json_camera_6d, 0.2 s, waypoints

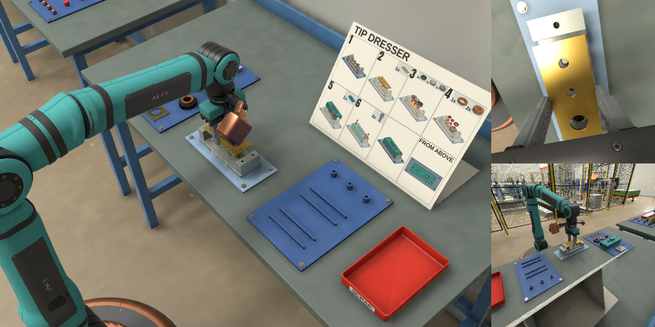R -49 -77 1377, 8 69 72, 78 -49 38, 56. Camera 1018, -7 -69 -72
{"arm": {"position": [-0.049, -0.077, 1.377], "rotation": [-0.617, -0.537, 0.575, 0.783, -0.492, 0.382], "gripper": 0.056}}

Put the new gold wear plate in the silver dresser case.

{"arm": {"position": [-0.049, -0.077, 1.378], "rotation": [-0.618, -0.537, 0.575, 0.783, -0.492, 0.381], "gripper": 0.043}}
